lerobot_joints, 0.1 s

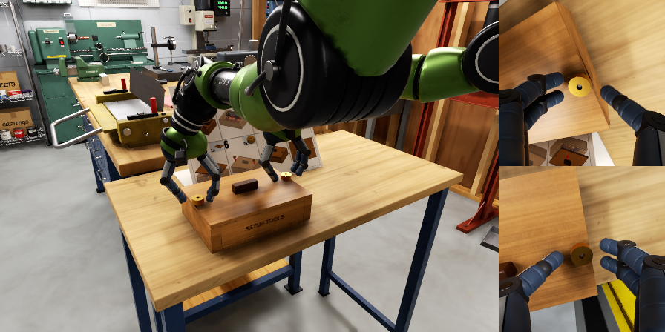R joints -12 18 69 30 -74 110, 573 -82 89, -3 -14 -99, -22 -97 14, 42, tips 0 -30 146, 12 28 146, -12 29 147. L joints -12 22 63 -31 -73 -108, 607 143 89, -8 -11 -99, 58 80 -14, 42, tips 0 30 145, 12 -29 146, -12 -28 146. Torso joints 841. Base. Camera 59 416 427, 73 -55 -41, -60 -80 0
{"right_j1.pos": -11.9, "right_j2.pos": 17.9, "right_j3.pos": 68.9, "right_j4.pos": 30.0, "right_j5.pos": -74.2, "right_j6.pos": 109.6, "right_grip.pos": 33, "right_thumb_x.pos": 0.0, "right_thumb_y.pos": -30.4, "right_thumb_z.pos": 145.7, "right_index_x.pos": 11.5, "right_index_y.pos": 28.4, "right_index_z.pos": 146.3, "right_middle_x.pos": -11.5, "right_middle_y.pos": 28.9, "right_middle_z.pos": 146.6, "left_j1.pos": -12.3, "left_j2.pos": 21.8, "left_j3.pos": 63.1, "left_j4.pos": -30.5, "left_j5.pos": -73.0, "left_j6.pos": -107.7, "left_grip.pos": 33, "left_thumb_x.pos": 0.0, "left_thumb_y.pos": 30.3, "left_thumb_z.pos": 145.2, "left_index_x.pos": 11.5, "left_index_y.pos": -28.9, "left_index_z.pos": 146.3, "left_middle_x.pos": -11.5, "left_middle_y.pos": -28.2, "left_middle_z.pos": 146.1, "t1.pos": 840.9, "forward.pos": 0.0, "left.pos": 0.0, "turn_left.pos": 0.0}

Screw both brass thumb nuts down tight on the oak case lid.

{"right_j1.pos": -11.7, "right_j2.pos": 18.5, "right_j3.pos": 67.6, "right_j4.pos": 30.0, "right_j5.pos": -73.7, "right_j6.pos": 109.1, "right_grip.pos": 18, "right_thumb_x.pos": 0.0, "right_thumb_y.pos": -18.4, "right_thumb_z.pos": 145.7, "right_index_x.pos": 11.5, "right_index_y.pos": 17.4, "right_index_z.pos": 146.3, "right_middle_x.pos": -11.5, "right_middle_y.pos": 16.9, "right_middle_z.pos": 146.6, "left_j1.pos": -12.3, "left_j2.pos": 21.8, "left_j3.pos": 62.7, "left_j4.pos": -30.6, "left_j5.pos": -72.7, "left_j6.pos": -107.5, "left_grip.pos": 18, "left_thumb_x.pos": 0.0, "left_thumb_y.pos": 19.3, "left_thumb_z.pos": 145.2, "left_index_x.pos": 11.5, "left_index_y.pos": -17.9, "left_index_z.pos": 146.3, "left_middle_x.pos": -11.5, "left_middle_y.pos": -17.2, "left_middle_z.pos": 146.1, "t1.pos": 840.8, "forward.pos": -0.1, "left.pos": 0.0, "turn_left.pos": 0.0}
